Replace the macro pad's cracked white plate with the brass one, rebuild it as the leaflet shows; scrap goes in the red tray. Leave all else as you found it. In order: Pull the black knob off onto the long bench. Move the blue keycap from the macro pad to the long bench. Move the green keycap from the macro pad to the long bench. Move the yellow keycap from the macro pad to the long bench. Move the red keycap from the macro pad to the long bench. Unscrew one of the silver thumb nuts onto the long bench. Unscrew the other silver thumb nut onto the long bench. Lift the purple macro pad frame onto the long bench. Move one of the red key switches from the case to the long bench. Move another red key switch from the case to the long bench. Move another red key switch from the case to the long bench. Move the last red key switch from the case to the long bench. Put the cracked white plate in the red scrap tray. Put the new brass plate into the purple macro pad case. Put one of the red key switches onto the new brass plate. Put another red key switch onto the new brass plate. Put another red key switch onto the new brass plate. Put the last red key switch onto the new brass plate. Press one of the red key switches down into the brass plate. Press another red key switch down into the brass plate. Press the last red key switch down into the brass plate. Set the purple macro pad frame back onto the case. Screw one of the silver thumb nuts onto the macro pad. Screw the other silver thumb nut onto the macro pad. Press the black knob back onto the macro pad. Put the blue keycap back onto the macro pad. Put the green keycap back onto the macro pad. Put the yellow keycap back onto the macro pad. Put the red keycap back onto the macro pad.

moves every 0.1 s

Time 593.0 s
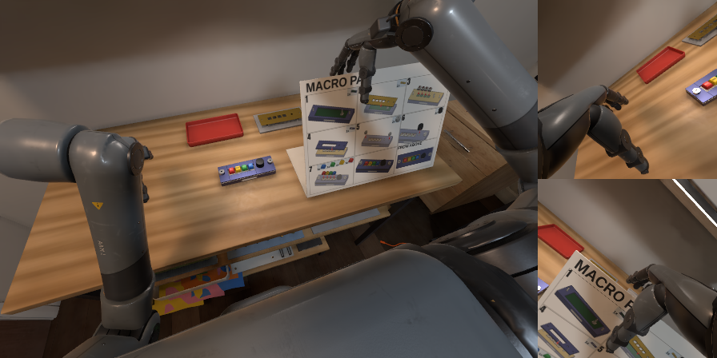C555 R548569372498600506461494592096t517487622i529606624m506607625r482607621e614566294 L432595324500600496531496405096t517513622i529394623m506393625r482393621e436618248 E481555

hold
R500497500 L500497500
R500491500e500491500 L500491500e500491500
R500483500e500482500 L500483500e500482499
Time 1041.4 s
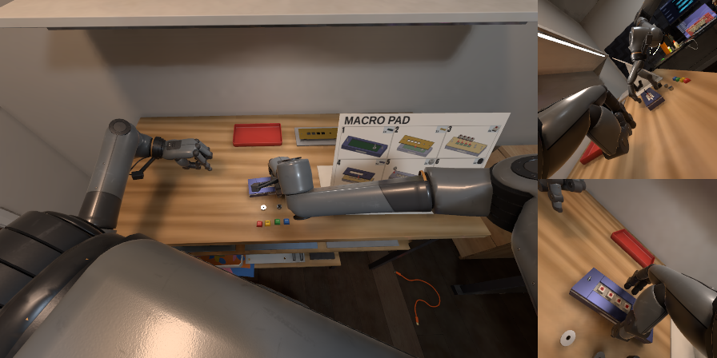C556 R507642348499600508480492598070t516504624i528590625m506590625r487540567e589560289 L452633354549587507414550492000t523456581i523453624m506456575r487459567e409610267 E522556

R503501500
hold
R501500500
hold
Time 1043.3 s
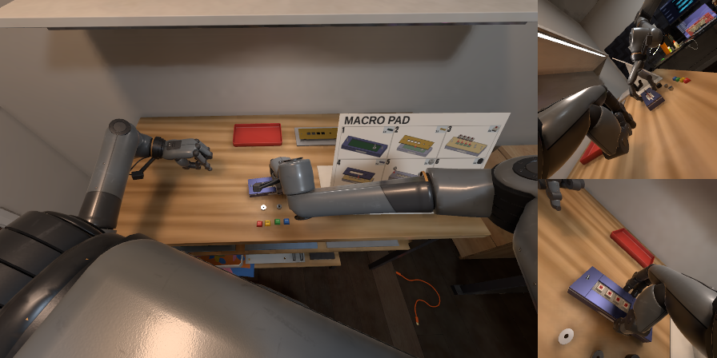C556 R508642348499600508480492598051t517513624i527580625m506580624r487540564e589560289 L452633354549587507414550492000t523456581i523453624m506456575r487459567e409610267 E522556

Rt501511499i499493499m500492499
Rt501512498r500500497
hold
hold
R500500501i500494500r500501497
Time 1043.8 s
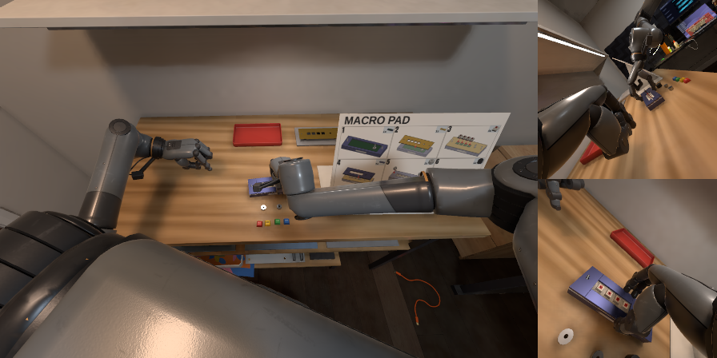C556 R508642349499600508480492598048t517514623i526579624m506578624r487540560e589560289 L452633354549587507414550492000t523456581i523453624m506456575r487459567e409610267 E522556

R500500503500501500500
R500500505500502500500
R500500506500502500500
R500500508500502500500t501513499r500501499
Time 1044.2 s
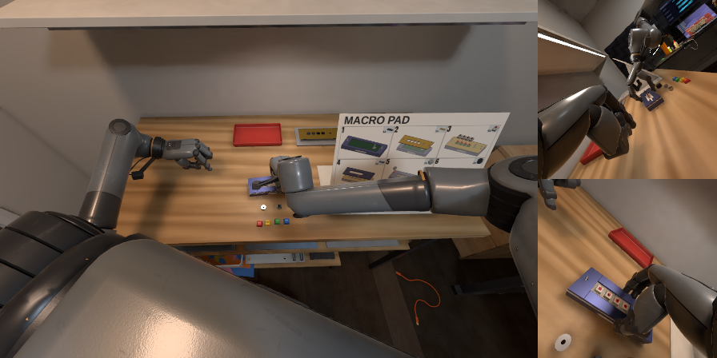C556 R508642350499600508482492598048t516512623i526577625m506577624r487541557e589561289 L452632354549587507414550492000t523456581i523453624m506456575r487459567e409610267 E522556

R500500508500502500500
R500500509500502500500
R500500508501502500500
R500500508501502500500
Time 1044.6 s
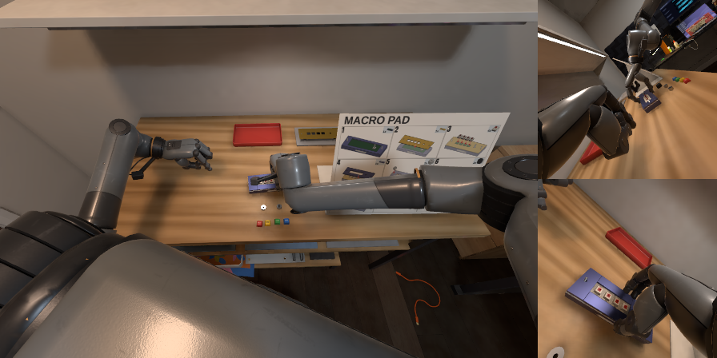C556 R507642353499600508484492598049t516511623i526576625m506576624r486542556e587561290 L452632354549587507414550492000t523456581i523453624m506456575r487459567e409610267 E522556

R500500506500502500500
R500500505t502514499i500498500m500497500r500501500
R500500504
R500500503501501500500
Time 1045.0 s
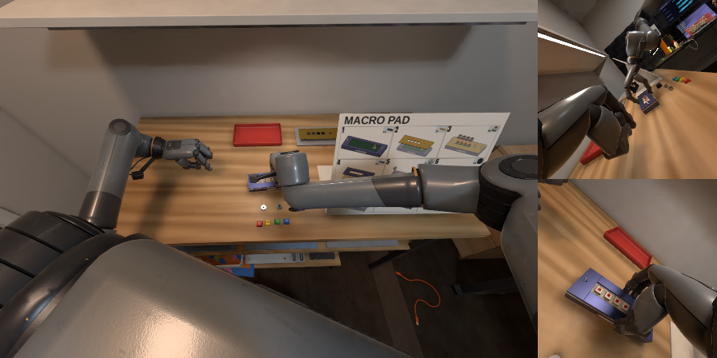C556 R507642354500600508485492599048t516512623i526576625m506577625r486543556e586561290 L452632354549587507414550492000t523456581i523453624m506456575r487459567e409610267 E522556

Rm500496499
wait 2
R500499501
R501498501
R501498501
R500497501
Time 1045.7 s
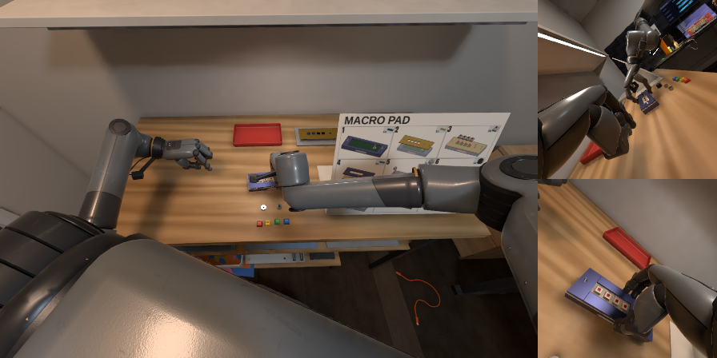C556 R507642354499600509486491599048t516513623i526577625m506577625r486543556e586561290 L452633354549587507414550492000t523456581i523453624m506456575r487459567e409610267 E522556

R500497501
R500497501
Rt503514499
hold
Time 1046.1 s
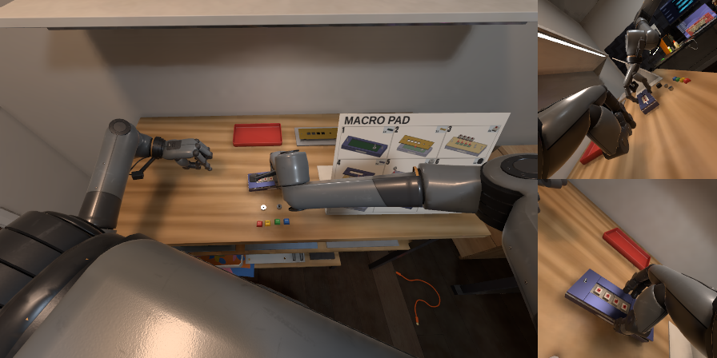C556 R507641354500600509486491599047t516513624i526577625m506577625r486543556e587561290 L452633354549587507414550492000t523456581i523453624m506456575r487459567e409610267 E522556

hold
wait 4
R501498500500500500500
R501498499500499500500
R500497499
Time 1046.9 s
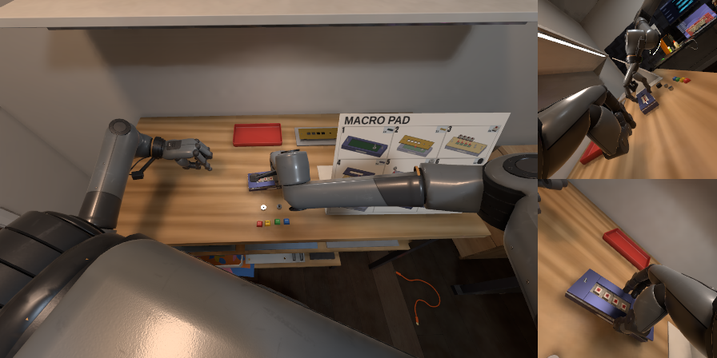C556 R508641354500600509485491598047t517514624i526578625m506578625r486543556e587561290 L452633354549587507414550492000t523456581i523453624m506456575r487459567e409610267 E522556

Re499495501
R500497500
R500497500
R501497500
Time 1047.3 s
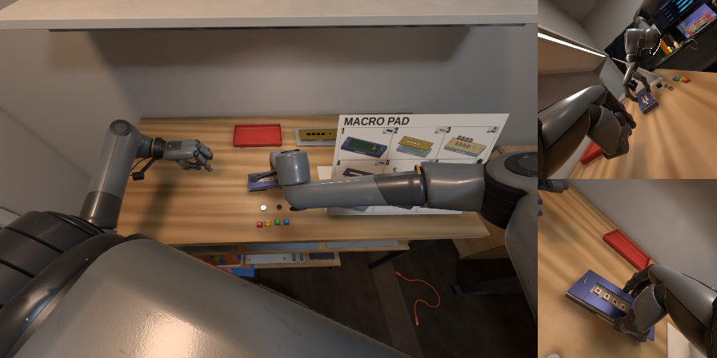C556 R507640354500600509485491598047t517514624i526578625m506578625r486543556e587560290 L452633354549587507414550492000t523456581i523453624m506456575r487459567e410610267 E522556

R501497500
Rt500512499i500495499m500494499
hold
hold
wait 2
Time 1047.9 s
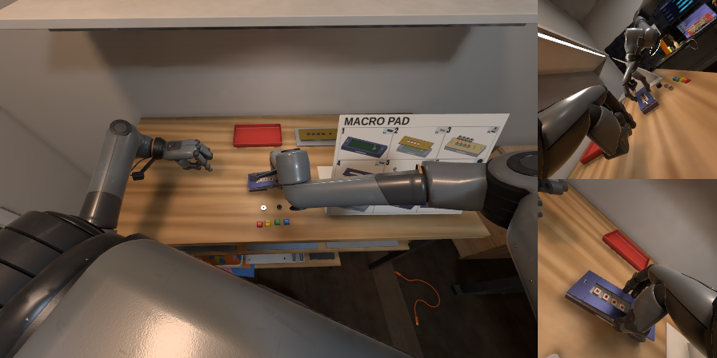C556 R508640354500600509485491598047t517514624i526578625m506578625r486543556e587559290 L452633354549587507414550492000t523456581i523453624m506456575r487459567e410610267 E522556

hold
R500500500
R500501499
R501503499
R501503499
R500503499
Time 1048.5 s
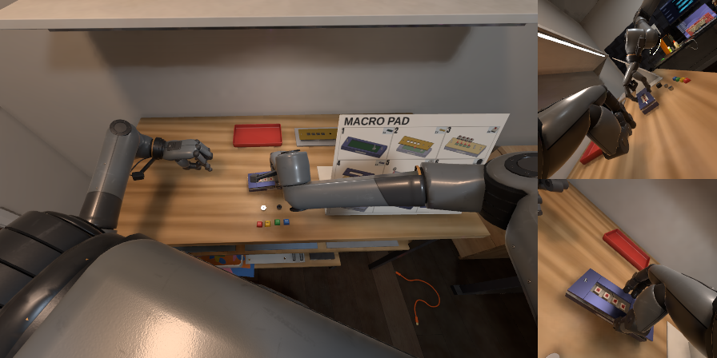C556 R508641353500600509485491598047t517514624i526578625m506578625r486543556e587560290 L452633354549587507414550492000t523456581i523453624m506456575r487459567e410610267 E522556

R500503500
R500503500
R500503500
R500502499
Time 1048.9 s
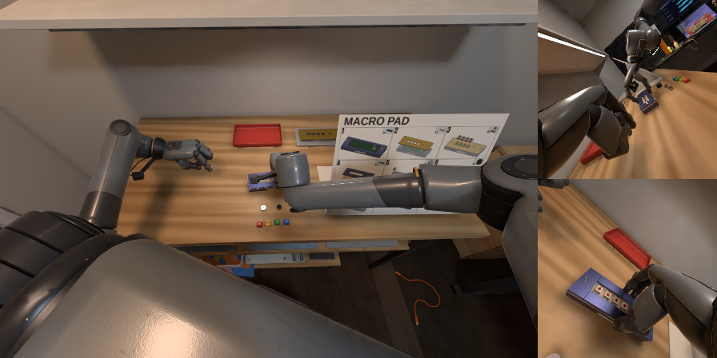C556 R508642353500600509485491598047t517514624i526578625m506578625r486543556e587561290 L452633354549587507414550492000t523456581i523453624m506456575r487459567e409610267 E522556

R501501499
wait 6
Rt500506499i500497499m500497499
Rt500501500i500499500m500499500
Rt500499500i500501500m500501500
